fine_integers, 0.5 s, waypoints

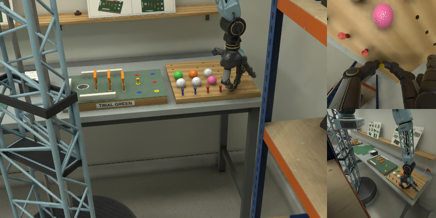R 632 -415 28, 9 -2 -100, 98 -19 9, 3, tips 0 -14 175, 30 121 160, 0 12 178, -30 116 164. Base. Camera -860 -1033 832, 73 48 -50, 53 -85 -3
63151,-41545,2763,23695,19532,815,322,0,-1438,17543,3034,12058,16046,0,1214,17750,-3034,11601,16440,0,0,0

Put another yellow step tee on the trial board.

62831,-41233,6598,23695,19532,815,33,0,-704,17188,3034,10566,17092,0,45,17229,-3034,10847,16992,-10,-2,-2
